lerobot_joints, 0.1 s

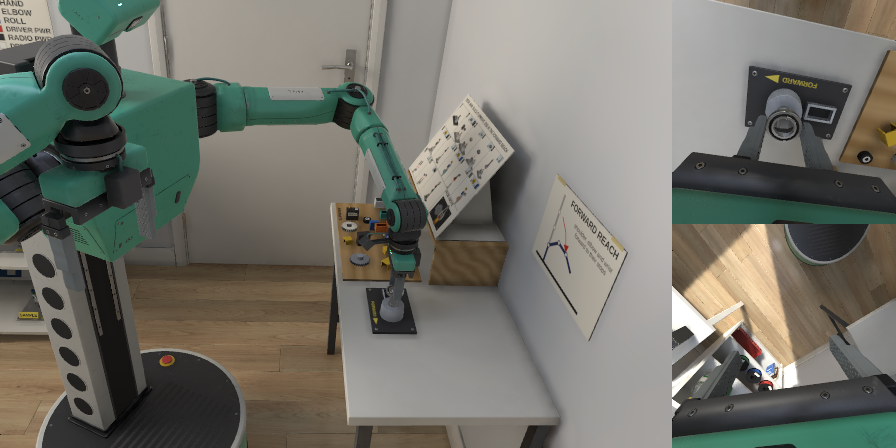R joints 133 69 -92 116 -58 116 -126, 399 -360 524, 1 -1 -100, 0 100 -1, 110. L joints 88 45 -110 93 87 -69 75, 610 271 92, 0 0 -100, -44 90 0, 42. Torso joints 589. Base. Camera 822 -742 903, -30 79 -53, 92 39 6
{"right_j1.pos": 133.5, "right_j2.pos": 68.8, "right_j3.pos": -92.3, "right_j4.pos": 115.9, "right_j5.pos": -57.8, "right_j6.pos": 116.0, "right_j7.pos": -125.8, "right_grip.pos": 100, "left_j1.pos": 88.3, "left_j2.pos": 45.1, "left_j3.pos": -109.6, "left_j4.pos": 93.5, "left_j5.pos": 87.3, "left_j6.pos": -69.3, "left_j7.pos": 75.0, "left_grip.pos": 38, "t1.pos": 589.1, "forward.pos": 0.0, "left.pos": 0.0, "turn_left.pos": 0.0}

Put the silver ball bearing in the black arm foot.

{"right_j1.pos": 133.3, "right_j2.pos": 68.9, "right_j3.pos": -92.4, "right_j4.pos": 116.1, "right_j5.pos": -58.0, "right_j6.pos": 115.8, "right_j7.pos": -125.8, "right_grip.pos": 100, "left_j1.pos": 88.0, "left_j2.pos": 44.8, "left_j3.pos": -110.2, "left_j4.pos": 93.1, "left_j5.pos": 87.2, "left_j6.pos": -68.5, "left_j7.pos": 75.0, "left_grip.pos": 30, "t1.pos": 591.3, "forward.pos": -0.1, "left.pos": 0.0, "turn_left.pos": 0.0}
